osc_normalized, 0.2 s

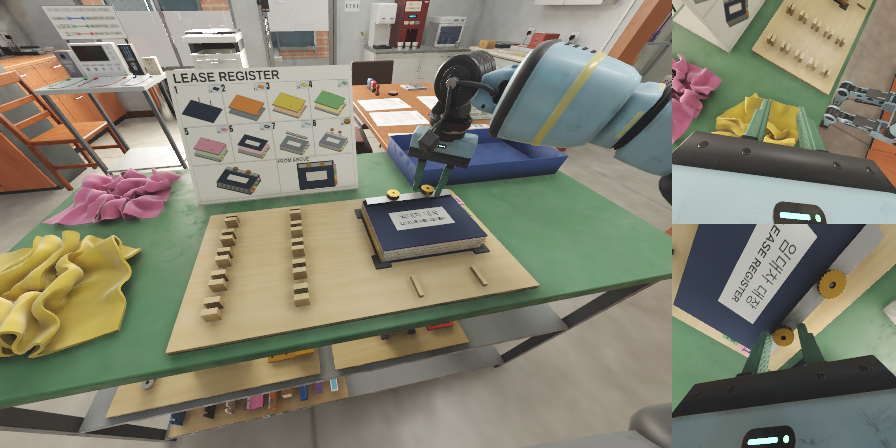R 623 -260 76, 0 0 -100, 56 83 0, 37. L 476 397 222, 21 -57 -79, -93 -36 1, 36. Base. Head -7 44. Camera 233 -9 367, 71 -8 -70, -11 -99 0

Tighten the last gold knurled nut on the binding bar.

[-0.001, 0.004, 0.000, -0.004, -0.004, 0.681, 0.33, 0.000, 0.000, 0.000, 0.000, 0.000, 0.000, 0.34, 0.000, 0.000, 0.000, 0.000, 0.000]
